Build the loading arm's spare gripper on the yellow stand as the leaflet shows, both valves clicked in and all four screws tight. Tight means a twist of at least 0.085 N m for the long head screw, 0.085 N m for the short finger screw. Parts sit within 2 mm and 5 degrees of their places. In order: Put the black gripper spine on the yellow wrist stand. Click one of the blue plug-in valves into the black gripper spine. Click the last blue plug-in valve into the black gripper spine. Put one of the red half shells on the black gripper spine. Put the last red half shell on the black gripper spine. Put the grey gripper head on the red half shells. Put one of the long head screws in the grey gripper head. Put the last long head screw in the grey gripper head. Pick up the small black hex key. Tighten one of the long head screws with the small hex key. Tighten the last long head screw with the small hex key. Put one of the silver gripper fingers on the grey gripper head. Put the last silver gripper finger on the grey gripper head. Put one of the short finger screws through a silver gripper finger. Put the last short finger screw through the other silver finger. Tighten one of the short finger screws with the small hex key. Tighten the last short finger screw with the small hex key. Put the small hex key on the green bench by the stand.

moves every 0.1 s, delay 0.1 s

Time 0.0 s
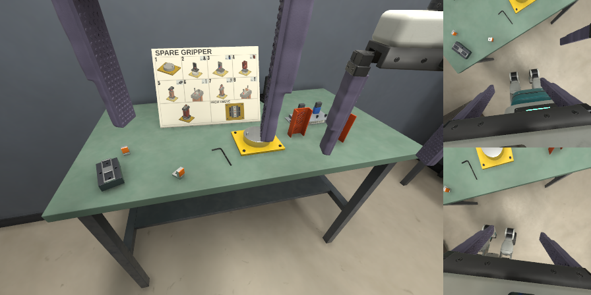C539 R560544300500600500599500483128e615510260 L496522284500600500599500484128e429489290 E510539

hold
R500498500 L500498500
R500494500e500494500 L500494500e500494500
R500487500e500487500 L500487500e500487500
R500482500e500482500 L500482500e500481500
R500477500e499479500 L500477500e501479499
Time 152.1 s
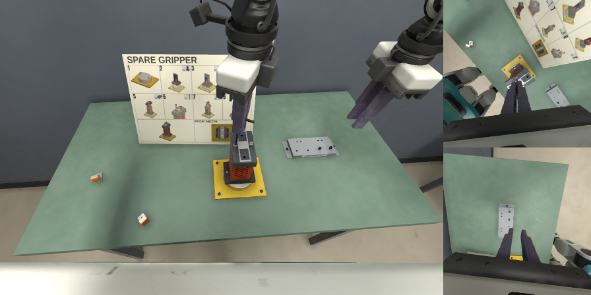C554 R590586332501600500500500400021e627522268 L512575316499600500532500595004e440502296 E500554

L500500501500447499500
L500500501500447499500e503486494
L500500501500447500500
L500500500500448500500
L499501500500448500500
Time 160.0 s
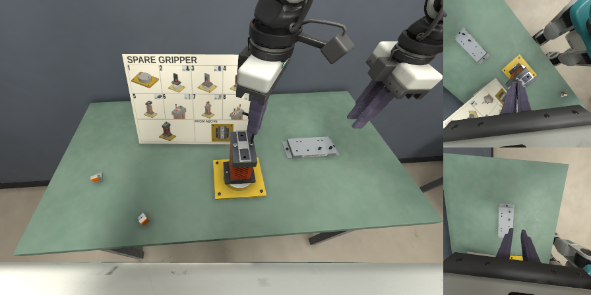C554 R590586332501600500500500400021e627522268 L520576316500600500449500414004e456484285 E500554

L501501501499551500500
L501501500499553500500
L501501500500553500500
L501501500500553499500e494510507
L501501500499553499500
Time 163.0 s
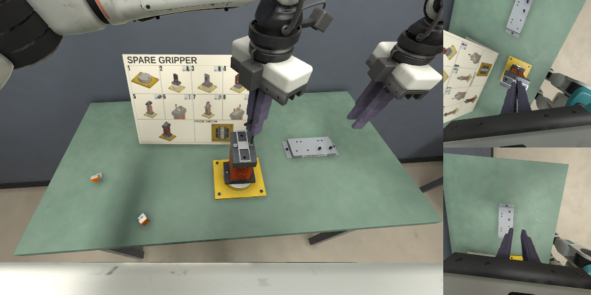C554 R590586332501600500500500400021e627522268 L520576316501600500559499419004e447513300 E500554

L499496500500491500500
L499496500500487501500
L500498499500471501500
L501499499500456500500e500490497
L501500500500449500500
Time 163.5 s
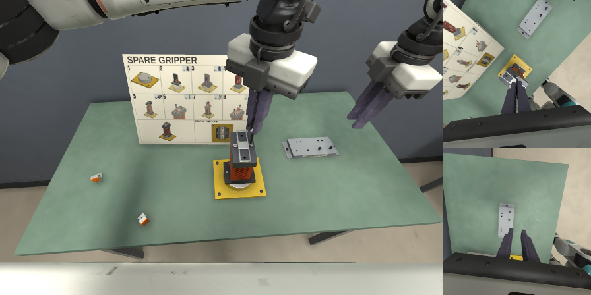C554 R590586332501600500500500400021e627522268 L520575316500600500584500446004e447512299 E500554

L501500500500447500500
L502499500500447500500
L501499500500448500500
L500499500500448500500
L500500500500447499500
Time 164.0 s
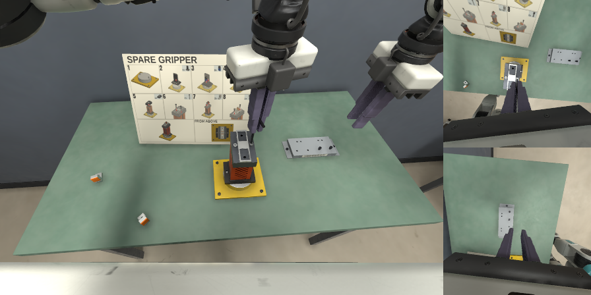C554 R590586332501600500500500400021e627522268 L521575316500600500591500540004e448507298 E500554

L500500501500447500500
L500500501500447500500e502489496
L501500501500447500500
L501500500500447500500
L500500500500448500500
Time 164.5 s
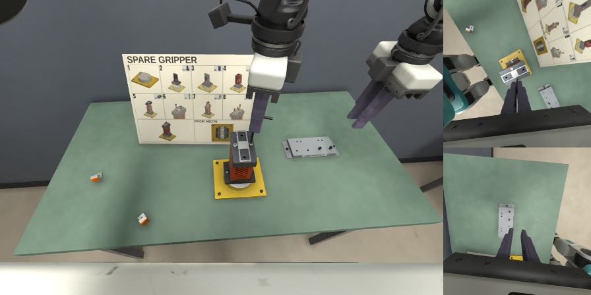C554 R590586332501600500500500400021e627522268 L521575317500600500515500599004e449502296 E500554

L500500501501448500500
L500500501500447500500e503487494
L499500500500447500500
L499499500500447500500
L500500500500447500500
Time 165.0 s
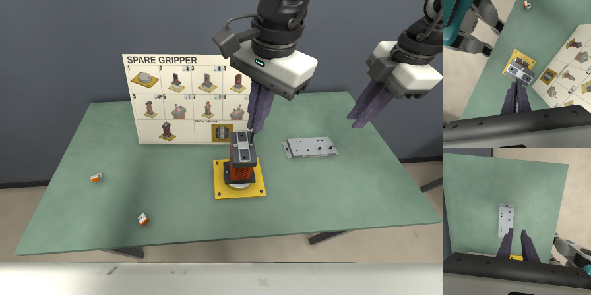C554 R589586332501600500500500400021e627522268 L521575317500600500426500567004e450496293 E500554

L500500501500447500500
L500500501500448500500
L499500499500448500500e506486490
L499500499500447500500
L499500499500447500500
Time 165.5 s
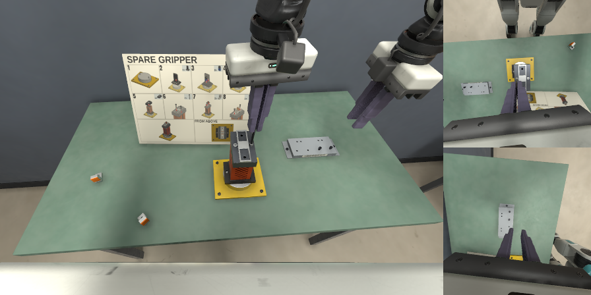C554 R590586332501600500500500400021e627522268 L520575317500600500403500474004e453490289 E500554

L499500499500447500500
L499500499500447501500
L500500500500451500500
L500500500500470500500
L500500500500490500500
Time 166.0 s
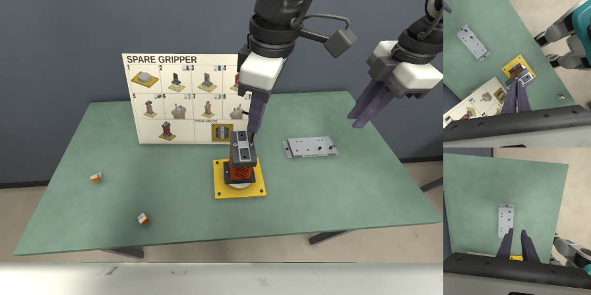C554 R589586332501600500500500400021e627522268 L520575316500600500464500407004e456483284 E500554

hold
L500500500500500500500
L500500500
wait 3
L501500501
L501502501
L501504500500504500500
L500503500500523500500
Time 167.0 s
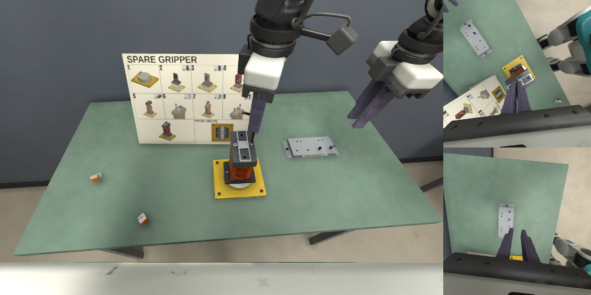C554 R590586332501600500500500400021e627522268 L520575317500600500467500406004e457483284 E500554

L501501501500543500500
L500500501500552499500
L500500501500553499500
L501500501500554500500
L501500501500554500500e496511508
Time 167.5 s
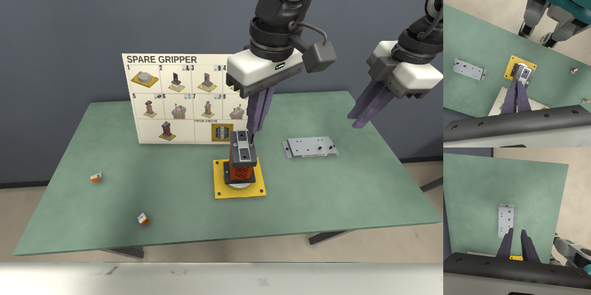C554 R590586332501600500500500400021e627522268 L520575317500600500412500452004e453488288 E500554

L501500500500554500500
L501500500500554499500
L501500500500554499500
L501500500500553500500
L501500499500554500500
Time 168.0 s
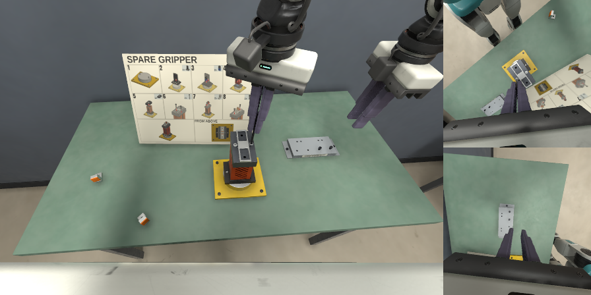C554 R590586332501600500500500400021e627522268 L521576317500600500413500550004e451495293 E500554

L501500499500554500500
L501500499499554499500e496508504
L500500498499554499500
L500500498500554500500
L500500499500554500500
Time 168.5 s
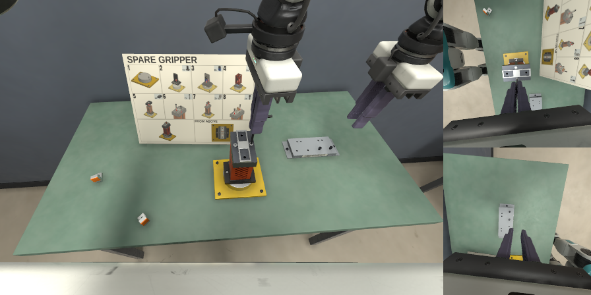C554 R590586332501600500500500400021e627522268 L521576317500600500497500600004e449501295 E500554

L499501499499554500500
L499501500499554500500
L499501499500554500500
L499501499500554500500
L499501500500554500500e499506502
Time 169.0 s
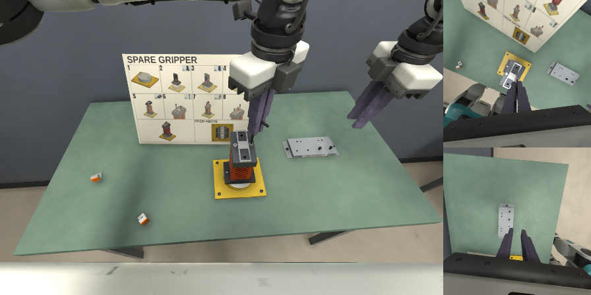C554 R590586332501600500500500400021e627522268 L521576316501600500584499555004e448507298 E500554

L499501500500554500500
L499501500500554500500
L499501500500554500500
L499500500500554501500
L499500500500550501500
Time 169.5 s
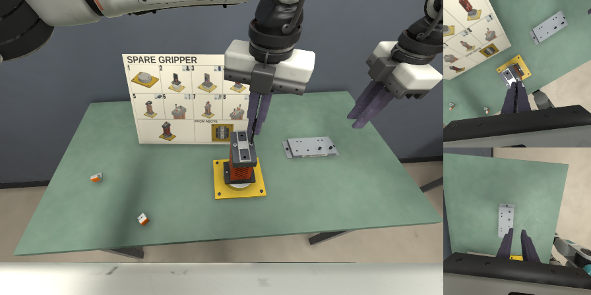C554 R590586332501600500500500400021e627522268 L521576316501600500591499458004e447511299 E500554

L499500500500531500500
L499500500500511500500
hold
L500500500
hold
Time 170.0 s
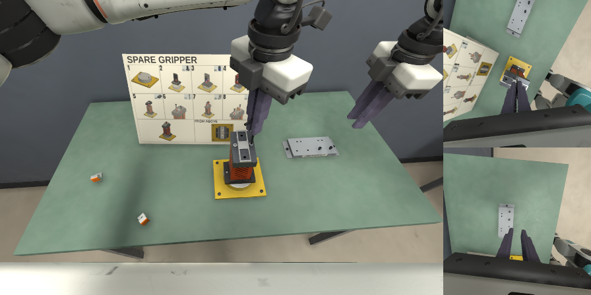C554 R590586332501600500500500400021e627522268 L520576316501600500560499420004e447513299 E500554

L499498500500497500500
L499497500500493500500
L499495500500491500500
L500496500500487501500
L501498500500472501500
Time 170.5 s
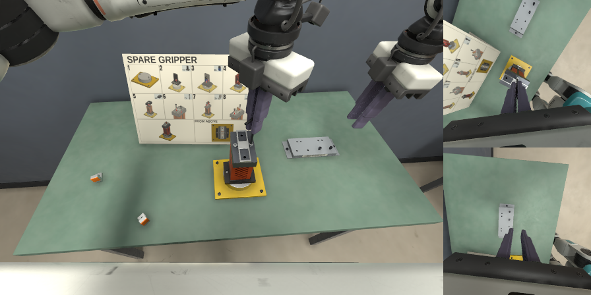C554 R590586332501600500500500400021e627522268 L520575316501600500567499426004e446512299 E500554

L501500500500456500500e502491498
L502500500500449500500
L501500500500448500500
L501501500500448500500
L501501500500447499500
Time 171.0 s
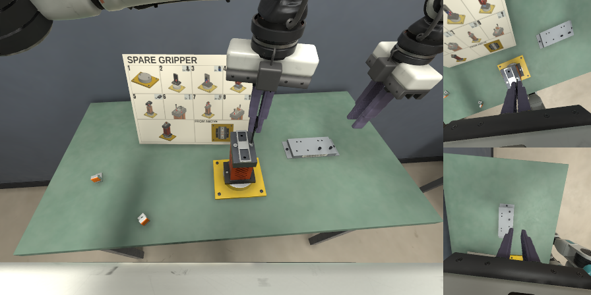C554 R590586332501600500500500400021e627522268 L521575316500600500600500494004e448509298 E500554

L501500500500447499500
L501499500500447500500e502489496
L501499500500448500500
L501500500500448500500
L500500500500447500500
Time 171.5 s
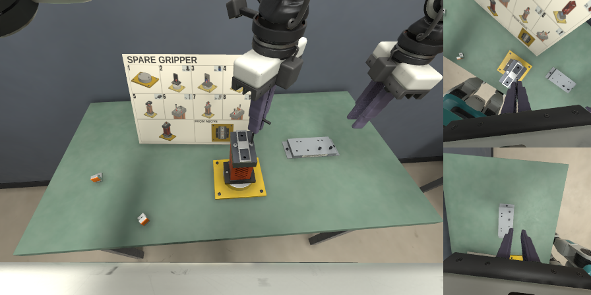C554 R590586332501600500500500400021e627522268 L521574316500600500560500580004e448504297 E500554

L500499501500447500500
L500499501500447500500e503488495
L500499501500447500500
L500499501500447500500
L500500500500448500500
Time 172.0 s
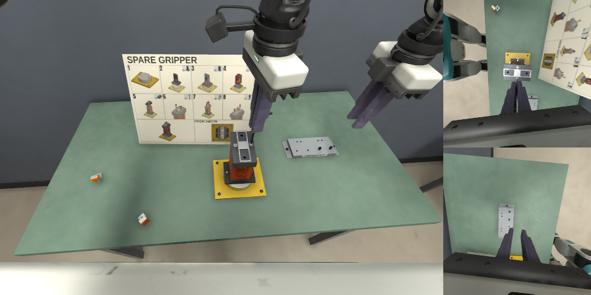C554 R590586332501600500500500400021e627522268 L521574317500600500465500594004e450499294 E500554

L500500500500448500500
L499500501501447500500e504486492
L499500501500447500500
L500500500500447500500
L500500500500447500500
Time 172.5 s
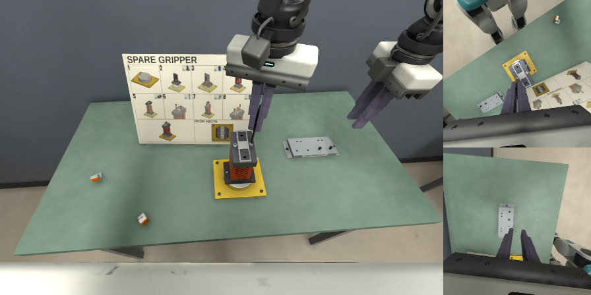C554 R590586332501600500500500400021e627522268 L521574317500600500402500522004e452493291 E500554

L499500500500448500500
L499500499500448500500
L499500499500447500500e509485488
L499500499500447500500
L499499500500451500500
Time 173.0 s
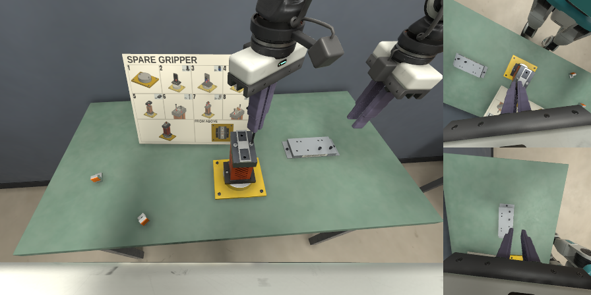C554 R590586332501600500500500400021e627522268 L520574317500600500429500430004e455486286 E500554

L500500500500470500500
L500500500500489500500
hold
hold
hold
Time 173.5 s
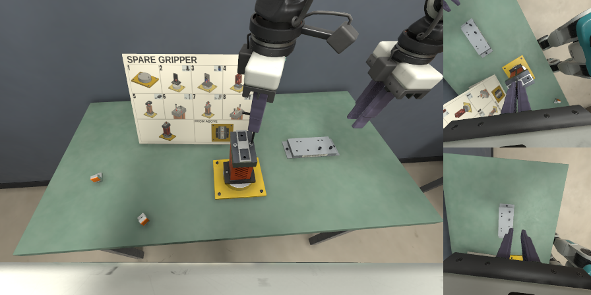C554 R590586332501600500500500400021e627522268 L520574316500600500469500405004e457482283 E500554

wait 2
L500502500
L500504500
L500505500
L500504500500504500500
L501503501500523500500
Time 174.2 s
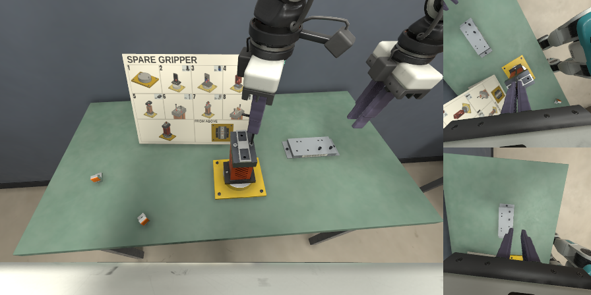C554 R590586332501600500500500400021e627522268 L520576316500600500468500405004e457483283 E500554

L501501501500543500500
L501501501500552500500
L501501500500554499500
L501501500500554499500
L500501500500554500500
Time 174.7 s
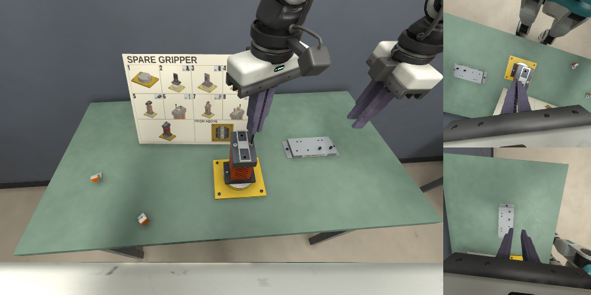C554 R590586332501600500500500400021e627522268 L520576317500600500408500460004e454488288 E500554

L500502500499554500500
L500502500499554500500
L501502499499554500500e496511506
L501501499500554500500
L501501499500554500500
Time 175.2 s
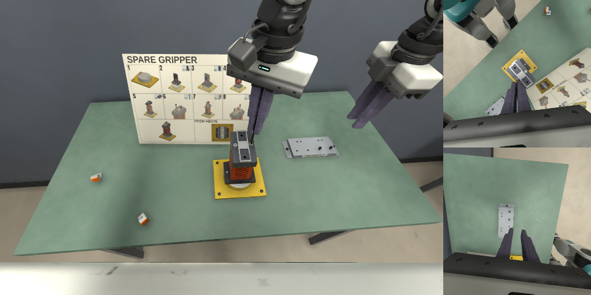C554 R590586332501600500500500400021e627522268 L521576317499600500418499557004e451495293 E500554

L500501499499554500500
L500501499499554500500
L500501499499554500500
L500502499500554500500
L499502499500554500500e496507503
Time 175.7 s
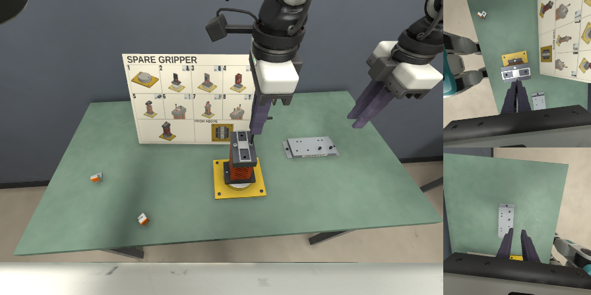C554 R590586332501600500500500400021e627522268 L521576317500600501506499600004e449502296 E500554

L499502499499554500500
L499502499499554500500
L499501499500554500500
L499501499500554500500
L499501499499554501500
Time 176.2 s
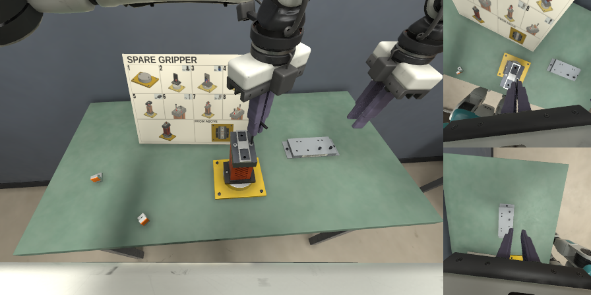C554 R590586332501600500500500400021e627522268 L521576316501600501588499547004e448507298 E500554

L499501499499554501500
L499501500500554500500e500506502
L499501500500554500500
L499501500500554500500
L499501500500551501500
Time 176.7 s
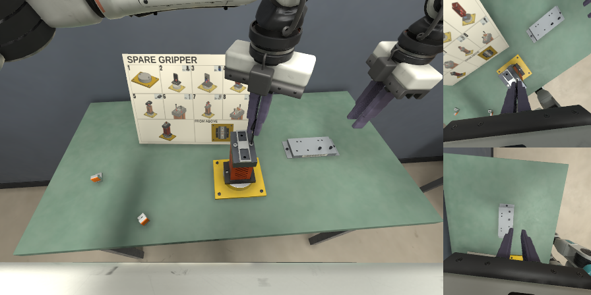C554 R590586332501600500500500400021e627522268 L521576316501600500586499449004e447511299 E500554

L500501500500532501500
L500501500500511500500
hold
hold
L500499500500497500500
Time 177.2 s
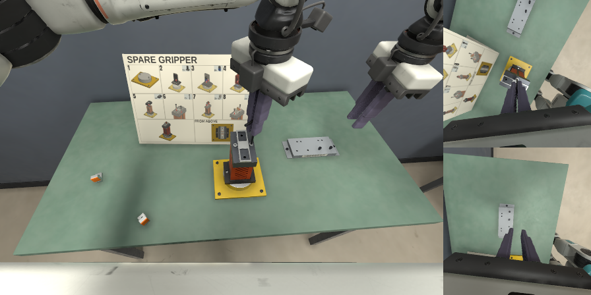C554 R590586332501600500500500400021e627522268 L520576316501600500561500421004e447513299 E500554

L500497500500493501500
L500495500500491500500
L500495499500487500500
L500498500500472500500
L501500500500456500500e501492498
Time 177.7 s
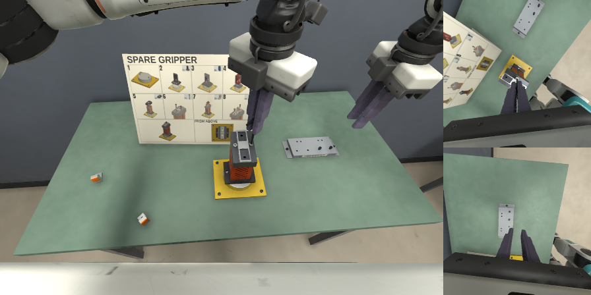C554 R590586332501600500500500400021e627522268 L520575316500600500575500434004e447512299 E500554

L501500500500449500500
L501499499500448500500
L500500500500447499500
L500500500500447499500
L500500501499447500500e501490496
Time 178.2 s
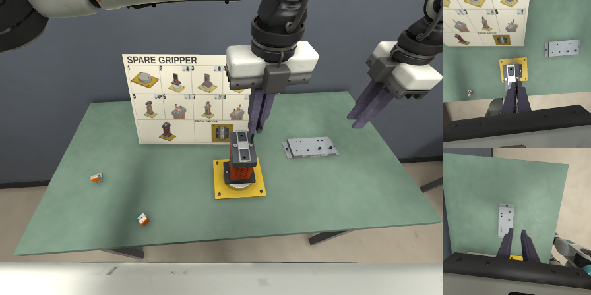C554 R589586332501600500500500400021e627522268 L521575316500600501597500524004e447508298 E500554

L501500501499447500500
L501500501500447500500
L500500501501448500500
L500500500500448500500
L501500500500447500500
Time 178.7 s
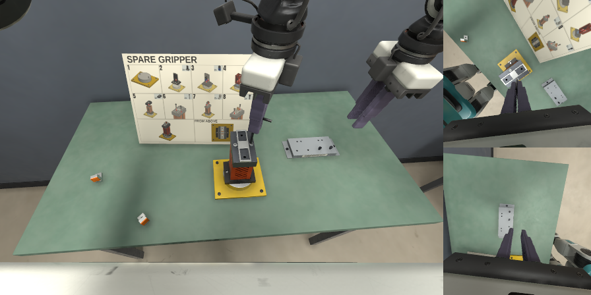C554 R590586332501600500500500400021e627522268 L521575316500600500533500594004e449503296 E500554

L501500501500447500500
L500500501500447500500e503487494
L500500500500447500500
L500500500501448500500
L499500501500448500500
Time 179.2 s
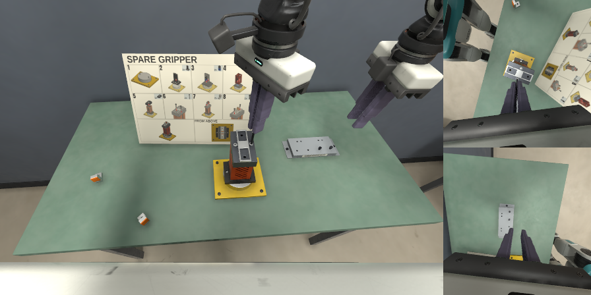C554 R590586332501600500500500400021e627522268 L521575317500600500438500579004e450497294 E500554

L499500501500447500500
L500499500500447500500
L500500500500447500500
L499500500500447500500e506485491
L499500500500447500500
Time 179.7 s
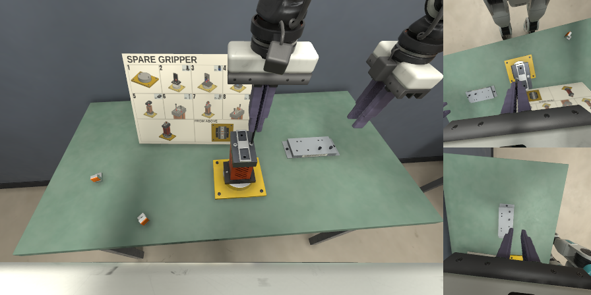C554 R590586332501600500500500400021e627522268 L520575317500600500400500491004e452492291 E500554

L499500500500448500500
L500500499500448500500
L500500499500447500500
L500500499500451500500
L500500500500470500500
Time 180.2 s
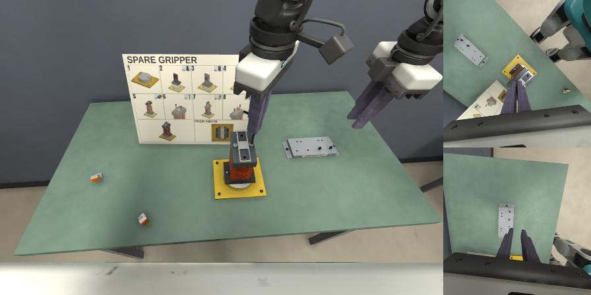C554 R590586332501600500500500400021e627522268 L520575316500600500453500412004e456485285 E500554

L499500500500489500500
hold
hold
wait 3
L501500500
L501502500
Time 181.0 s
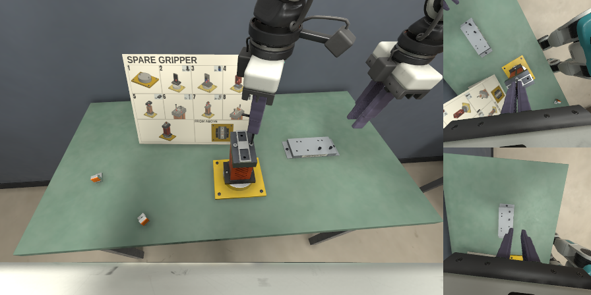C554 R590586332501600500500500400021e627522268 L520575316500600500470500405004e457483283 E500554

L501503500
L501504500500504500500
L501503500500523500500
L501502500500543500500
L501500501499552499500
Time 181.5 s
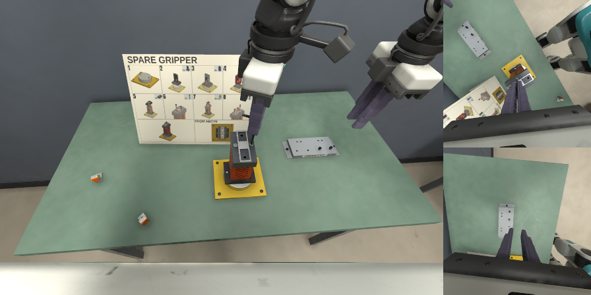C554 R590586332501600500500500400021e627522268 L520576316499600500456500410004e457484285 E500554

L501500501499554499500
L502501500500555499500
L502501500500555499500e494511508
L502500500500554500500
L501500500499554500500
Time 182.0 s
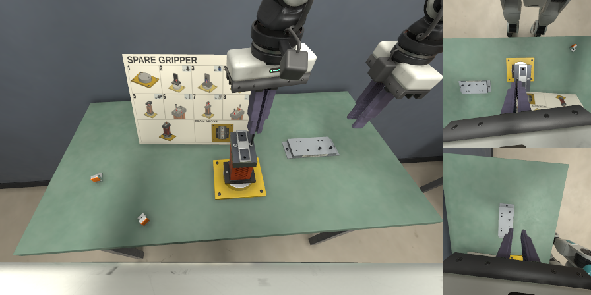C554 R590586332501600500500500400021e627522268 L521577317499600500401499490004e453491290 E500554

L501500500499554499500
L501500500499554499500
L501500499500554499500
L501500499500554499500
L501500499500554499500
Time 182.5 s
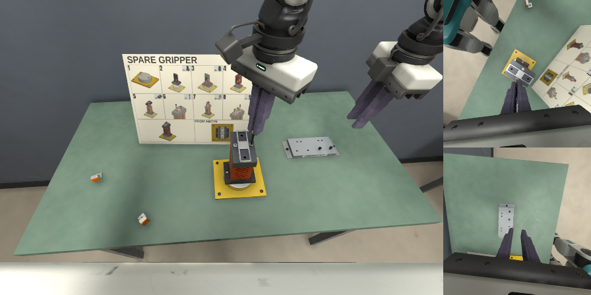C554 R590586332501600500500500400021e627522268 L521577317499600500439499579004e451498294 E500554

L501501499499554500500e498510504
L501500499499554500500
L500500499500555500500
L500500499500555499500
L500500499499554499500
